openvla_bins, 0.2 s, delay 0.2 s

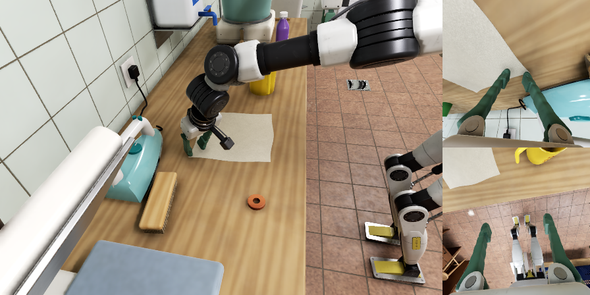R 301 -297 834, 7 75 66, 22 -66 72, 124. L -78 -2 840, -19 46 87, -81 43 -41, 30. Camera 567, -7 -75 -66

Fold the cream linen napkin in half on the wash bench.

128 128 128 128 128 128 255 129 128 129 128 128 128 41
